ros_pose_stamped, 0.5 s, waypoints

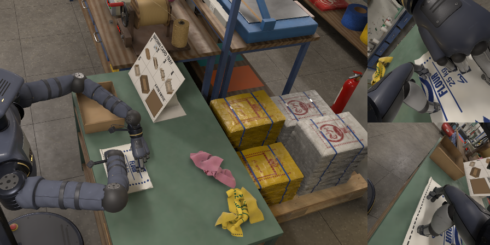R 439 3 857, 5 -1 -100, 5 100 -1, 70, tips 15 4 125, 23 89 126, 6 89 126, -10 40 66, -22 39 60. L 564 -2 857, 8 0 -100, 4 100 0, 70, tips 15 -4 125, 24 -89 126, 7 -89 125, -10 -40 66, -22 -40 59. Base. Camera 226 -1037 2270, 33 62 -72, 93 -36 11
right_pose: {position: {x: 0.4390, y: 0.0030, z: 0.8574}, orientation: {x: 0.024, y: 0.999, z: -0.003, w: 0.027}}
right_gripper: {position: 0.0700}
right_thumb: {thumb_x: 0.0145, thumb_y: 0.0039, thumb_z: 0.1246}
right_index: {index_x: 0.0233, index_y: 0.0887, index_z: 0.1256}
right_middle: {middle_x: 0.0061, middle_y: 0.0891, middle_z: 0.1258}
right_ring: {ring_x: -0.0097, ring_y: 0.0405, ring_z: 0.0659}
right_little: {little_x: -0.0217, little_y: 0.0387, little_z: 0.0597}
left_pose: {position: {x: 0.5638, y: -0.0024, z: 0.8575}, orientation: {x: 0.022, y: 0.999, z: 0.000, w: 0.040}}
left_gripper: {position: 0.0698}
left_thumb: {thumb_x: 0.0149, thumb_y: -0.0043, thumb_z: 0.1248}
left_index: {index_x: 0.0241, index_y: -0.0888, index_z: 0.1256}
left_middle: {middle_x: 0.0067, middle_y: -0.0893, middle_z: 0.1253}
left_ring: {ring_x: -0.0099, ring_y: -0.0402, ring_z: 0.0659}
left_little: {little_x: -0.0217, little_y: -0.0396, little_z: 0.0590}
base: {forward: 0.0000, left: 0.0000, turn_left: 0.000}

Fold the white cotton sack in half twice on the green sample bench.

right_pose: {position: {x: 0.4390, y: 0.0029, z: 0.8535}, orientation: {x: 0.024, y: 0.999, z: -0.003, w: 0.027}}
right_thumb: {thumb_x: 0.0146, thumb_y: 0.0039, thumb_z: 0.1246}
right_index: {index_x: 0.0233, index_y: 0.0888, index_z: 0.1256}
right_middle: {middle_x: 0.0060, middle_y: 0.0892, middle_z: 0.1258}
right_ring: {ring_x: -0.0098, ring_y: 0.0406, ring_z: 0.0655}
right_little: {little_x: -0.0215, little_y: 0.0386, little_z: 0.0597}
left_pose: {position: {x: 0.5635, y: -0.0022, z: 0.8560}, orientation: {x: 0.022, y: 0.999, z: 0.000, w: 0.040}}
left_thumb: {thumb_x: 0.0149, thumb_y: -0.0044, thumb_z: 0.1248}
left_index: {index_x: 0.0241, index_y: -0.0890, index_z: 0.1256}
left_middle: {middle_x: 0.0066, middle_y: -0.0895, middle_z: 0.1256}
left_little: {little_x: -0.0214, little_y: -0.0398, little_z: 0.0584}
